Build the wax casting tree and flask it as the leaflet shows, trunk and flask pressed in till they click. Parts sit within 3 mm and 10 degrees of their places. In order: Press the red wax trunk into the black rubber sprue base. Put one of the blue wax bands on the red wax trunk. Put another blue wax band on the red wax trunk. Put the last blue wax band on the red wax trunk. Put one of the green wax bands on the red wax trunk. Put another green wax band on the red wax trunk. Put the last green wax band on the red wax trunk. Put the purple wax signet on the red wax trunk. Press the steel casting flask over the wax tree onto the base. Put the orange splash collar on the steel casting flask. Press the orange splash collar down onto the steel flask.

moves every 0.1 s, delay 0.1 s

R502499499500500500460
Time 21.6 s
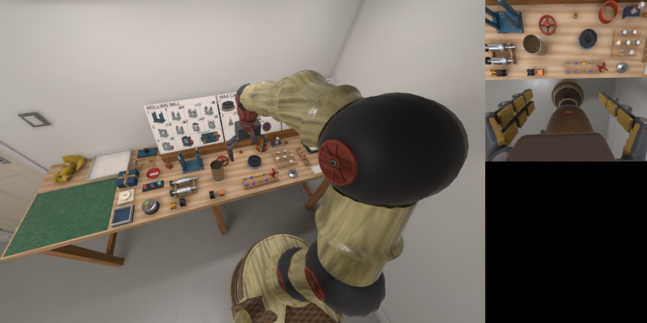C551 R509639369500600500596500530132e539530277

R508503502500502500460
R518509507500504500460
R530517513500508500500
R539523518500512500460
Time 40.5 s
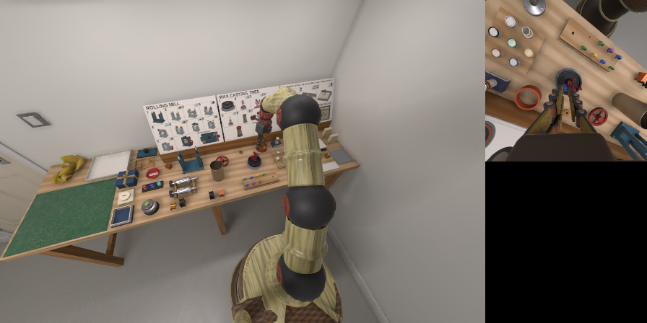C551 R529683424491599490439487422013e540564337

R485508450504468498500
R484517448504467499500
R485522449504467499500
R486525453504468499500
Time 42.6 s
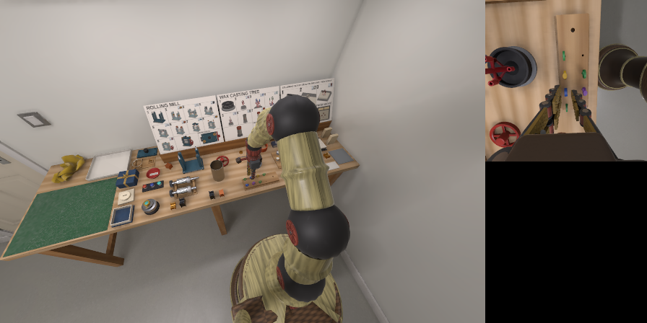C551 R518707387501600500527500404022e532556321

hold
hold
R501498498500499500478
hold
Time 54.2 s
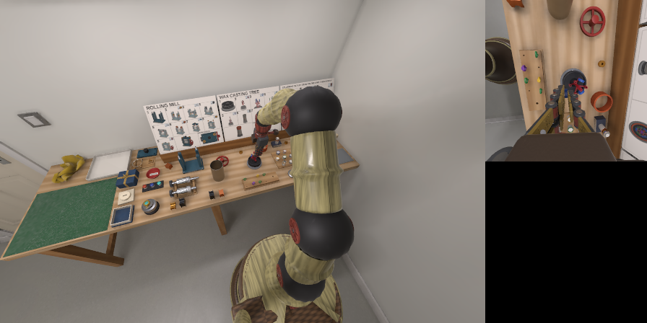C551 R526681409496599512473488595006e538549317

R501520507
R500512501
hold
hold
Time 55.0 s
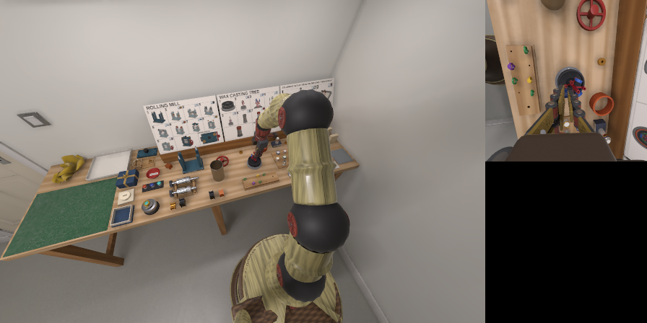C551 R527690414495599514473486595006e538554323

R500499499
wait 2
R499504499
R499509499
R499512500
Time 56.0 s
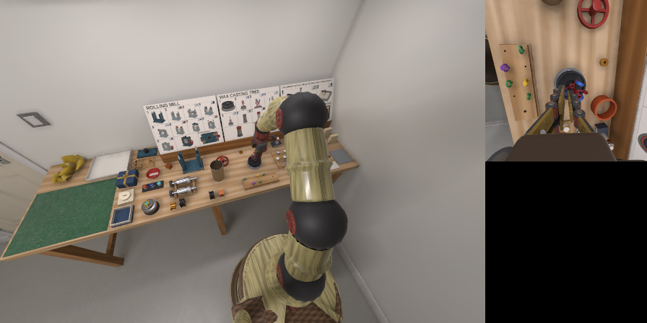C551 R527695414495599514473485595006e537556325

R500503500
hold
R501500499
hold
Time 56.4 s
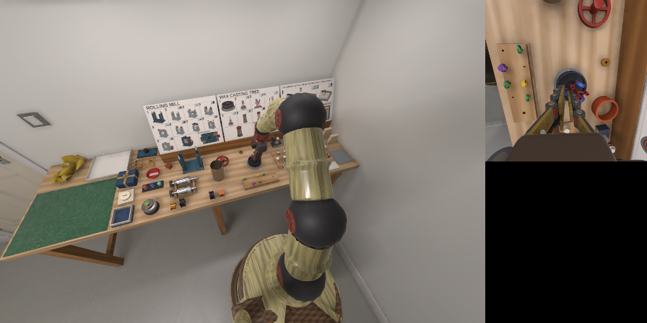C551 R526697414495599514473485595006e537558327

hold
R500498499500500500514
R500498499500500500505
hold
hold
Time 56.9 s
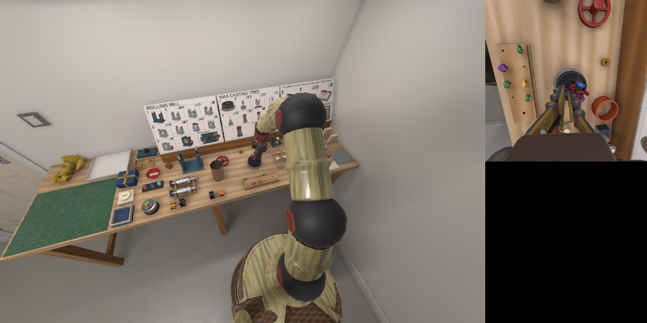C551 R526697414495599514473485595006e537557327

hold
hold
hold
hold
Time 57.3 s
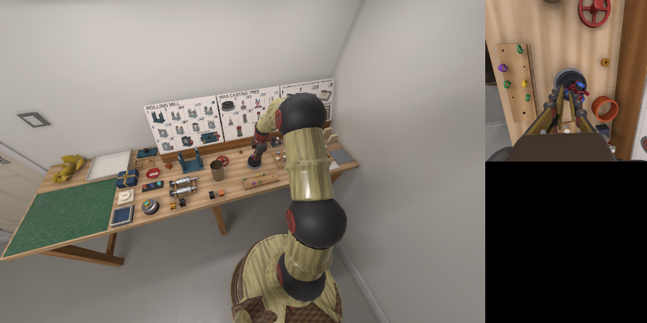C551 R526697414495599514473485595011e537557327

hold
hold
R501491498
R501478496
R502470492499500500508
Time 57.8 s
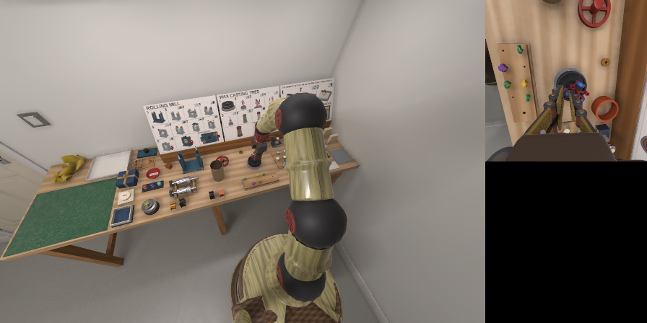C551 R526697414495599514473485595011e537557326

R505473488498500499500
R511486480496500499500
R518503470494500499500
R522518463493500498500
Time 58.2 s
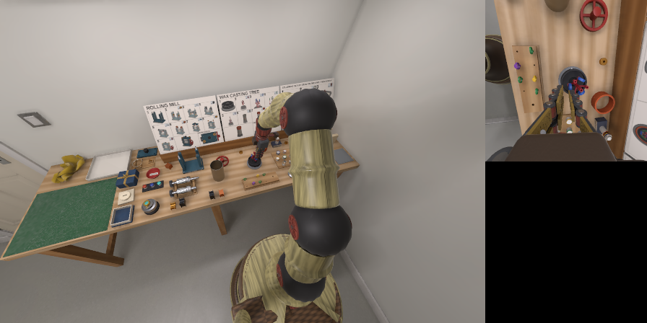C551 R529687410496599512473487595011e539551320

R522525462492500498500
R516526469493500498500
R511525478495500498500
R506519487
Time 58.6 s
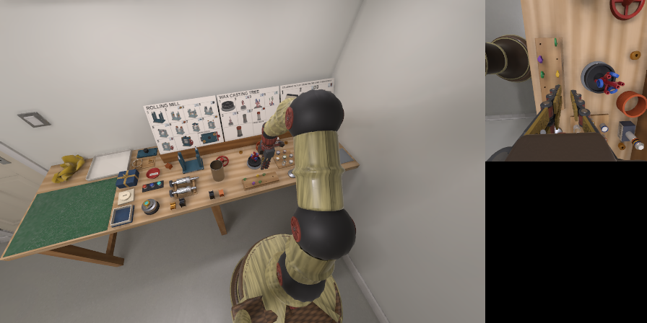C551 R536695397498600503473496596019e541552320

hold
hold
hold
hold
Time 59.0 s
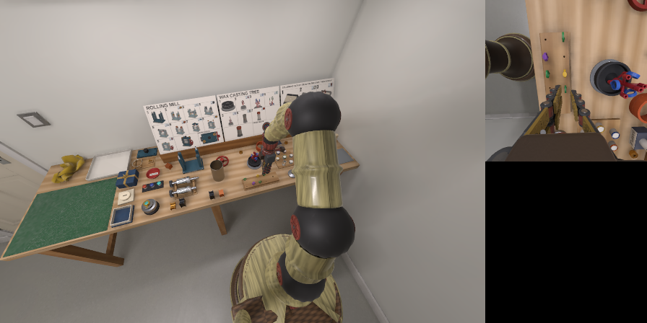C551 R538701393499600500473500596019e541554321

R500507499
R499516498
R500519498
R501513499
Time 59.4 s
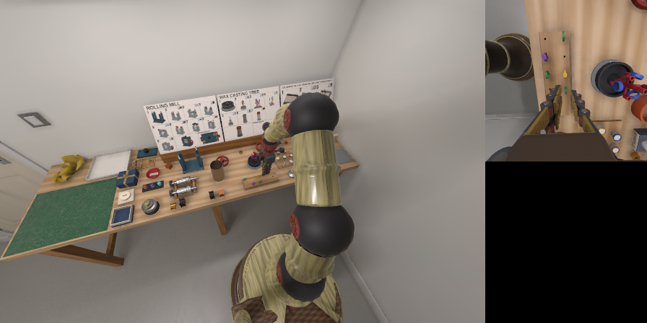C551 R538705393500600500473500596019e541556324

R501506498
hold
hold
R500498499500501500481
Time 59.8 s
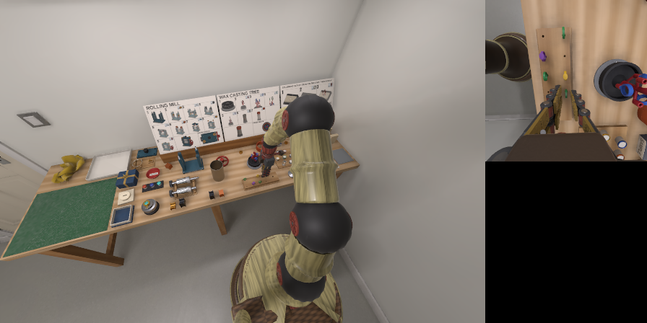C551 R538709392500600500473500596019e541558325

hold
R501499500500500500500
hold
hold
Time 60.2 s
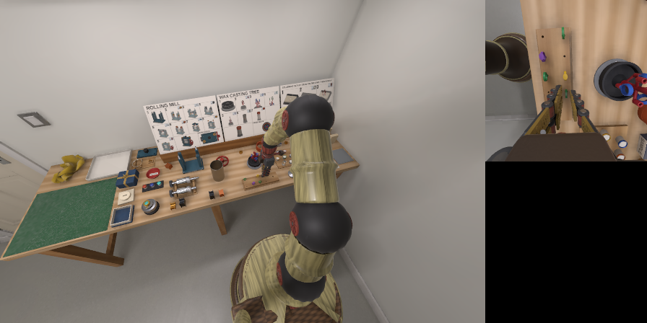C551 R538709392500600500473500596014e541558325

hold
hold
hold
hold
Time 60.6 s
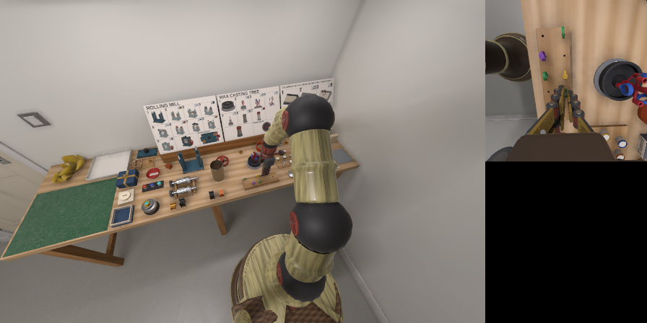C551 R538709392500600500473500596004e541558326

hold
R499486499
R499474502
R500465517
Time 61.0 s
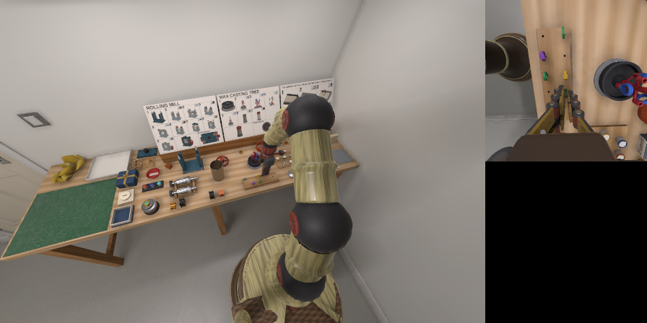C551 R538707392500600500473500596004e541557324

R501465532
R499465546
R495468550
R484471546
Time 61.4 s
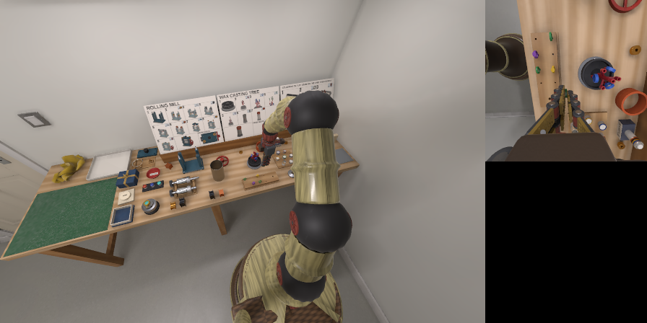C551 R538693404500600500473500596004e541555325

R473474539
R467479530
R469485524
R479497516
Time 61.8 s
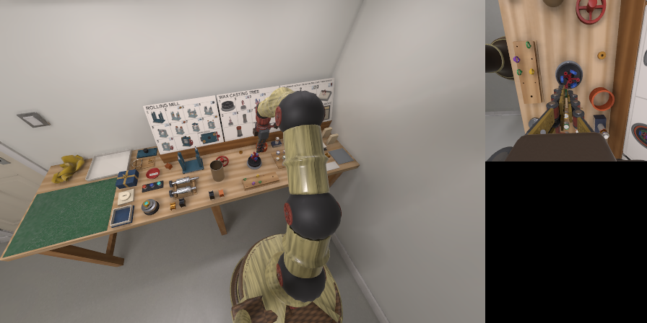C551 R529683421500600499473501596004e537559331

R491505510
R499506504
R501501501
hold
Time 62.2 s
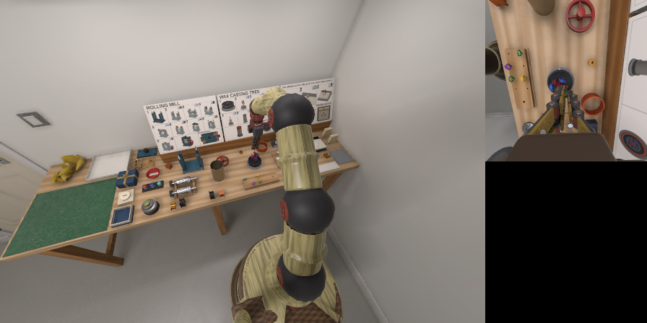C551 R523684426500600500473500596004e535562335

hold
hold
R500499499500499500500
R501501499
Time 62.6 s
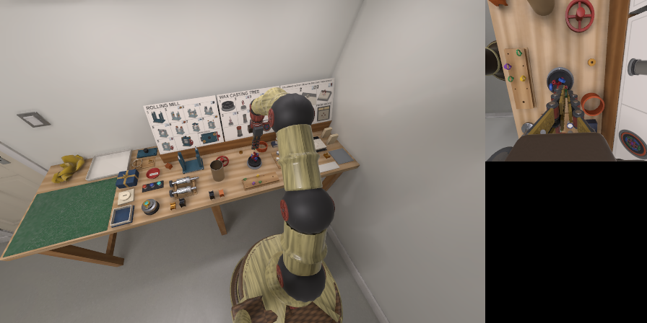C551 R523684426500600500473500596004e535562335

R501506498
R501510497
R501510497
R500506498
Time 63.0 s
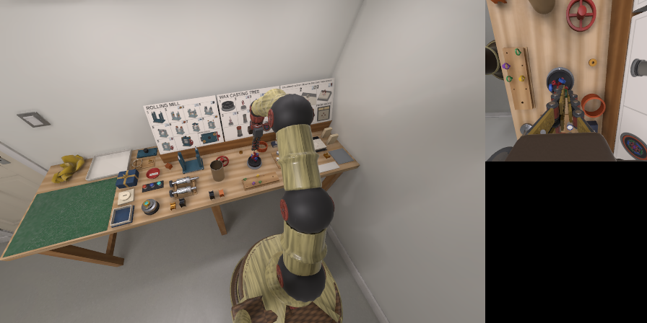C551 R523687426500600500472500596004e535563335

hold
hold
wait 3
R501498498
hold
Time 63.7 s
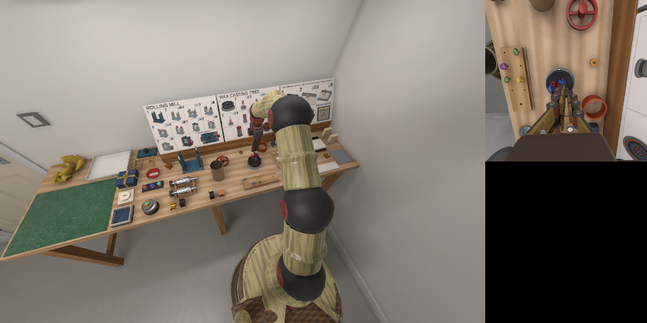C551 R523689425500600500472500596004e535564336

hold
hold
R500499498500500500514
R500499498500500500504
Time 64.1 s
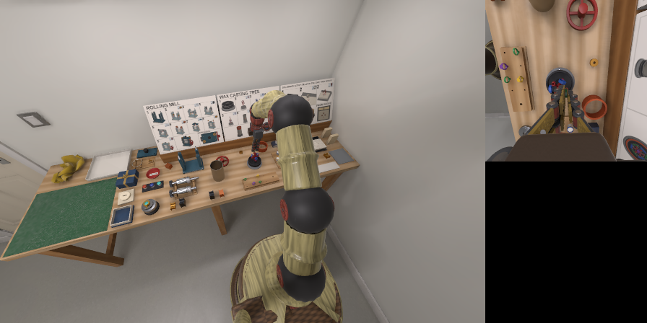C551 R524689425499600500472500596004e535564335

hold
hold
hold
hold
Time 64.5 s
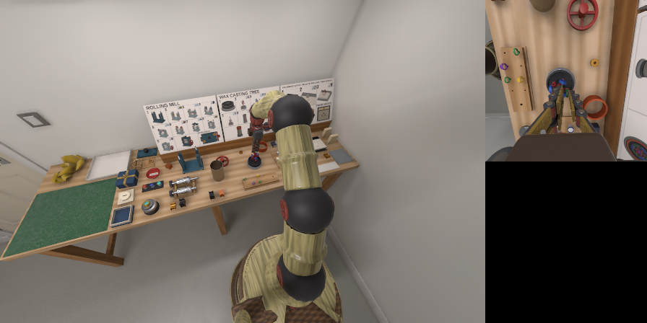C551 R523689425499600500472500596013e535564336

R500496499500500500509
R500487498
R499478496
R496476488
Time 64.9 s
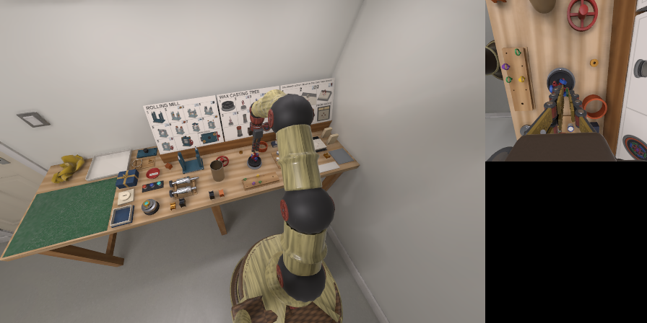C551 R523688425499600500472500596010e535563335

R493484477
R488496464
R484506456
R482515453
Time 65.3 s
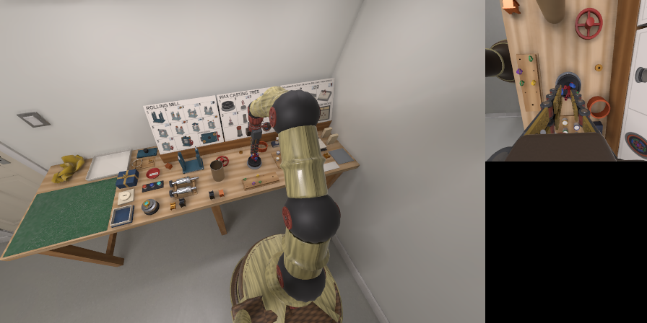C551 R519682415499600501472499596019e534556328

R482519454
R482521456499501500500
R483520458
R487521462
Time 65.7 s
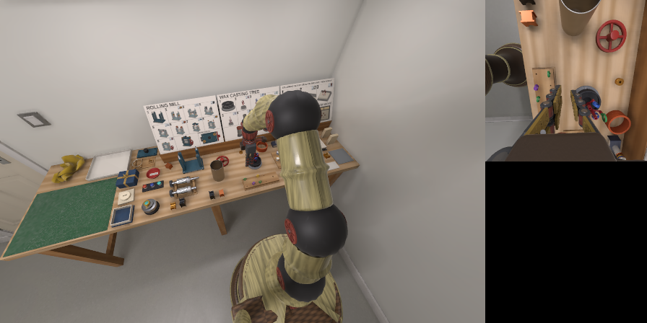C551 R512690397500600500473500596019e531552320

R491523466
R494521476
R496518484
R499509493
